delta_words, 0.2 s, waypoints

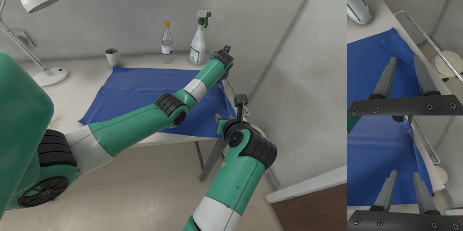R 180 381 309, 15 59 79, 98 0 -18, 36. L 216 411 590, 24 71 66, 94 0 -34, 37. Base. Head 80 50. Camera 559, 0 77 64, 100 0 0

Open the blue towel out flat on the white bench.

R right 0 L left 30 up 29 away 23 ccw 3 open 3 B500500500
